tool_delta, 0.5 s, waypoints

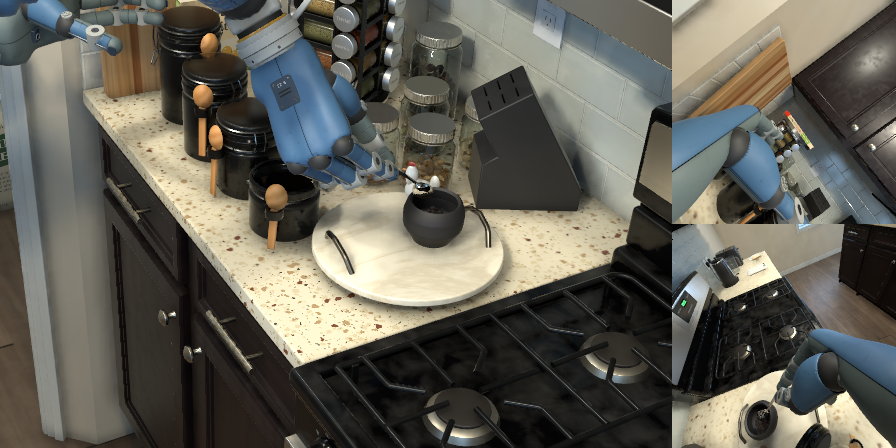R 103 785 1351, 63 70 33, 5 39 -92, 0, tips 28 63 198, 32 85 200, 11 72 101, -19 69 90. L -289 716 1665, 97 1 -23, -23 9 -97, 154, tips 26 17 196, 37 -167 199, 7 -168 200, -22 -169 194. Camera 1891, 3 55 84, 100 -5 0

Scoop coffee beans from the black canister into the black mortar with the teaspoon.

R419555438527511534501t504518494i502481493m500500500r500500500 L500500500500500500500
